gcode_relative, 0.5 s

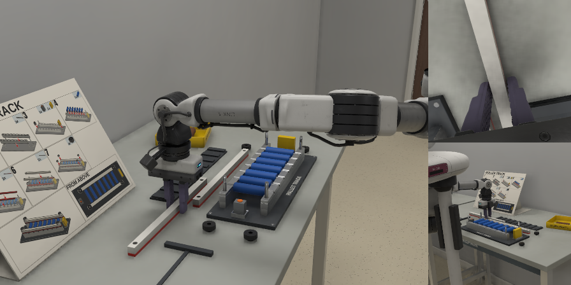R 853 45 834, 0 0 -100, 91 -42 0, 21. Base. Camera 812 1077 1354, -4 -94 -34, -100 4 -1

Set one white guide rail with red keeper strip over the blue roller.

G91 G1 X-0.1 Y0.0 Z14.0 A0.0 B0.0 C0.0 S0.3
